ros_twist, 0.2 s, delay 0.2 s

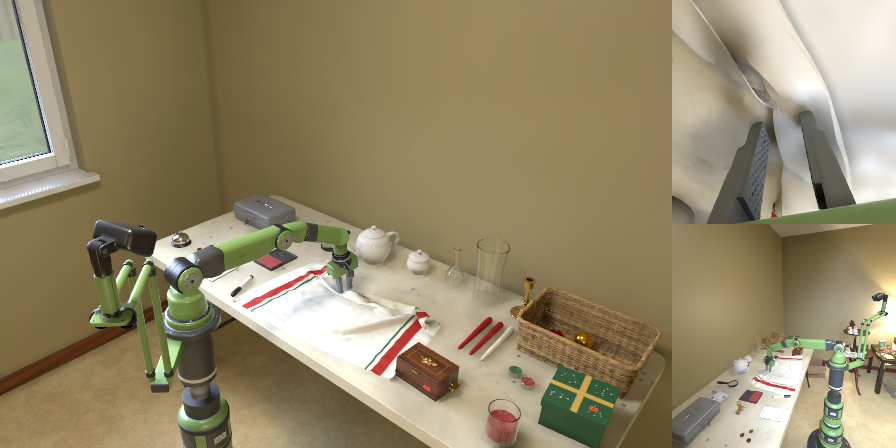R 464 411 8, 11 9 -99, -83 -54 -14, 30. Camera 363 -1301 1153, 3 89 -45, 100 -4 0

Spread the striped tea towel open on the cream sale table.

twist: {linear: {x: -0.014, y: -0.012, z: -0.009}, angular: {x: 0.00, y: 0.00, z: 0.00}}
gripper: {position: 0.009}
